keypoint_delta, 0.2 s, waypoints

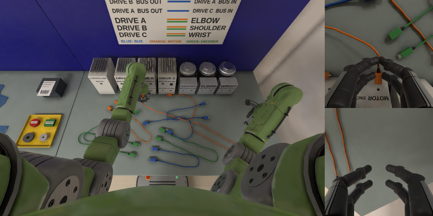R 471 702 293, 2 100 -1, 56 0 83, 28, tips 18 -22 147, 18 22 147, -18 22 146, -18 -22 147. L -123 751 468, 0 100 3, -100 0 0, 0, tips 19 5 147, 18 -6 146, -18 -13 146, -18 13 146. Base. Head 0 62. Camera 1646, 0 88 47, 100 0 0

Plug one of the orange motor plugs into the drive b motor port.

R500500500498500497503501505i500500500m500500500r500500500 L500500505500500499500500499t500467476i500543466m500543470r500457470
